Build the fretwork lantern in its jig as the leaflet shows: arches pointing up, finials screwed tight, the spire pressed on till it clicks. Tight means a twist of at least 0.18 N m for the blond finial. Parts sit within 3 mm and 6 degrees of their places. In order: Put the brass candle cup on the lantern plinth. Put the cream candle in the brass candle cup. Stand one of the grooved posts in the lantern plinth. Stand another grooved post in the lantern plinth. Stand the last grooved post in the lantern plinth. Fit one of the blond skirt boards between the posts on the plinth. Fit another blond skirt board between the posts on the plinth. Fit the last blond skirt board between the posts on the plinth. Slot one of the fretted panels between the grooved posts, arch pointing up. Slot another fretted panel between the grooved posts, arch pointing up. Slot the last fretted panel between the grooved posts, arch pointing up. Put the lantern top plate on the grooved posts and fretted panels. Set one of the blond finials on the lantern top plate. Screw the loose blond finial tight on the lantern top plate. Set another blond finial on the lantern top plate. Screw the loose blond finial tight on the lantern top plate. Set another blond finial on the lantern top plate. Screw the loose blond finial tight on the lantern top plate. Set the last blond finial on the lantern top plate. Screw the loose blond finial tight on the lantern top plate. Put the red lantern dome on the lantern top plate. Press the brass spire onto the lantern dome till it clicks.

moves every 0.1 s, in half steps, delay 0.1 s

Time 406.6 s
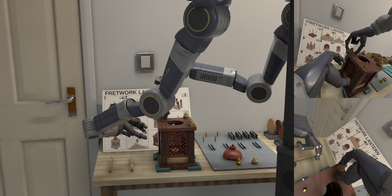C512 R517595616501600500422501563034t515522624i523571625m506571625r490540562l479539558e612562584 L498606592586549514503522402051t515486625i524420626m506420626r490460566l479461559e512558523

R502498501499398502500r500500502
R502498501499398502500r500500502l500500501
R503498500499396502500r500500502
R503498500497394500500
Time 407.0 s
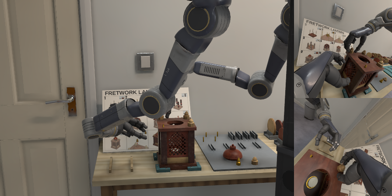C512 R517595616500600501400501491034t515522624i523571625m506572625r490540565l478539560e613558593 L498606592586549514503522402051t515486625i524420626m506420626r490460566l479461559e512558523

R500496500497394500500
R500496500497396500500
R501494498497412500500
R500494497499432502500
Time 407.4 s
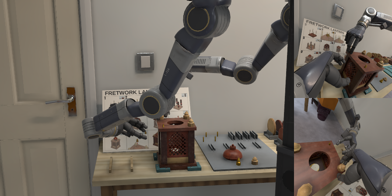C512 R517595617501600500433501426034t515522624i523571625m506572625r490540566l478539560e599542603 L498606593586549513503522402051t515486625i524420626m506420626r490460566l479461559e512558523

R503494497499460502500
R504496498500484500500
R504498498
hold
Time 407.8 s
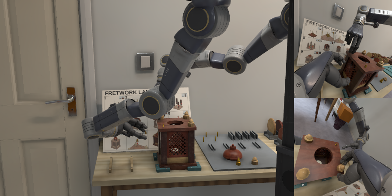C512 R517595616500600500448500415034t515522624i523571625m506572625r490540566l478539560e593536603 L498606592586549513503522402051t515486625i524420626m506420626r490460566l479461559e512558523

R504498498t500501500i500499500m500499500
Rt500504500i500496500m500496500
Rt500504500
R504500498500502500500t500504500i500496500m500496500
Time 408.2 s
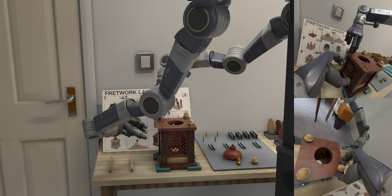C512 R517595616500600500448500415028t515525624i523568625m506568625r490540566l478539560e593536603 L498606592586549513503522402051t515486625i524420626m506420626r490460566l479461559e512558523

R506498500t500504500i500496500m500496500
Ri500496500m500496500
Rt500503500i501500500m500496500
R504498498500518500500t500504500i500501500m500501500
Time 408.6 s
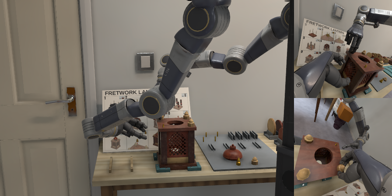C512 R517594616500600500447500415022t515528624i524565626m506565625r490540566l478539560e593537603 L498606592586549514503522402051t515486625i524420626m506420626r490460566l479461559e512558523

R504498498500540500500t500501500i500498500m500499500
R506500500499560502500t501509497i499493498m500495498r500501499l501500498e562554492
R504500498499574502500t502516495i498489497m500491497r500500497
R504498498500582500500t503519493i498488496m500491496l501500497
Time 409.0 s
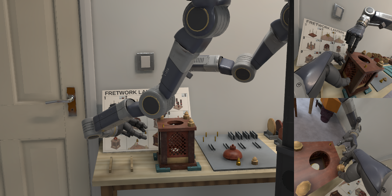C512 R517595616500600500417500444018t514531624i524565625m506564625r490540564l479539558e606548601 L498606593586549513503522402051t515486625i524420626m506420626r490460566l479461559e512558523

R504498498500582500500t504519494i498488496m499491496r500500497
R503498497500582500500r500500497l501500497
R503498497500582500500r500500497
R503498497500582500500m500492497r500500497l500500498
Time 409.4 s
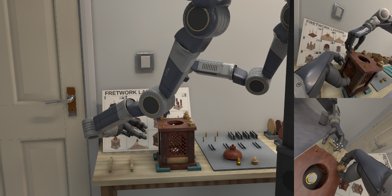C512 R517595616500600500400500503017t514531624i524564625m505563624r490540561l479539555e615558592 L498606592586549513503522402051t515486625i524420626m506420626r490460566l479461559e512558523

R501498498500582500500r500501497l500500498
R501498498501582498500
R501498498501584498500r500501498l500501498
R501498498501584498500
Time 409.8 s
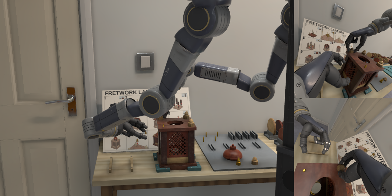C512 R517595616500600499420500560017t514531624i524564625m506562624r490541558l479540553e613562585 L498606592586549513503522402051t515486625i524420626m506420626r490460566l479461559e512558523

R501498498501582498500
R500498500501582498500r499501499l500501499
R500498500500584500500
R502498501500584500500
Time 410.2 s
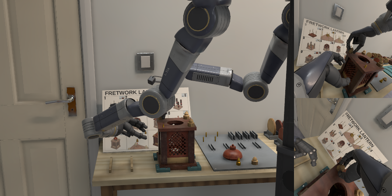C512 R517595616499600499470500595017t514530624i524564625m506562624r490542557l478541551e603559582 L498605592586549513503522402051t515486625i524420626m506420626r490460566l479461559e512558523

R502498501501582498500r500502499l500501499
R502498501500582497500e420448495
R502498501500584497500
R502498501501576498500
